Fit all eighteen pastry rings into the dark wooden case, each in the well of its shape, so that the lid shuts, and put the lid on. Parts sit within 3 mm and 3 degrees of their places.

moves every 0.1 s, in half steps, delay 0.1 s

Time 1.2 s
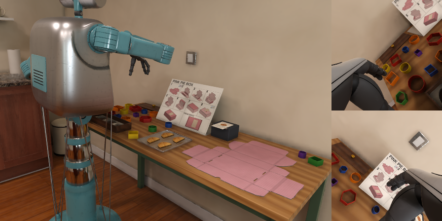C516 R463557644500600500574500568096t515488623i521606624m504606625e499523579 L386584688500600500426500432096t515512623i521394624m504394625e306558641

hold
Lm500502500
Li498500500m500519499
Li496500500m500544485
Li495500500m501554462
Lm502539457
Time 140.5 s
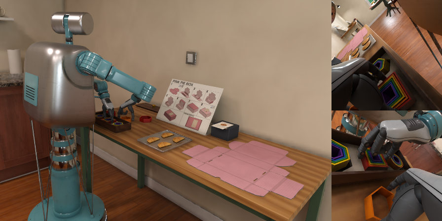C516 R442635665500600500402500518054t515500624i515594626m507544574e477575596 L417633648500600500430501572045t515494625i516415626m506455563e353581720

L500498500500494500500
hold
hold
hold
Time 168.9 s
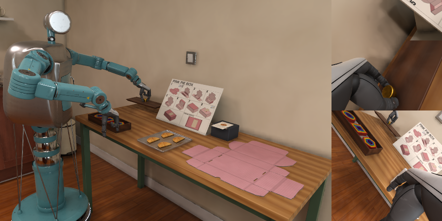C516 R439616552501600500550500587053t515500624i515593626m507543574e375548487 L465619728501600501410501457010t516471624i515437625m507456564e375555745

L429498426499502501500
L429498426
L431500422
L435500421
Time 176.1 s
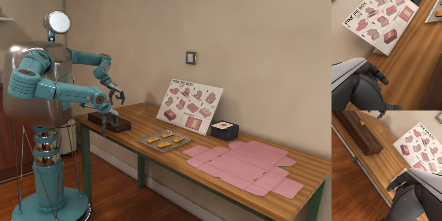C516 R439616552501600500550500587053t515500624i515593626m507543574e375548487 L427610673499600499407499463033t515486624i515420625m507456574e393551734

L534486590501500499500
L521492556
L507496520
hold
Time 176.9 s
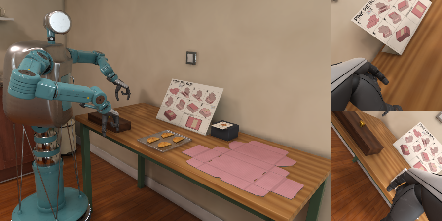C516 R439616552501600500550500587053t515500624i515593626m507543574e375548487 L433608688500600500407500463033t515486624i515420625m507456574e379547744

hold
hold
hold
hold
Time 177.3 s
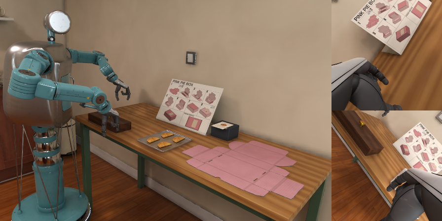C516 R439616552501600500550500587053t515500624i515593626m507543574e375548487 L433608688500600500407500463033t515486624i515420625m507456574e379547744

done
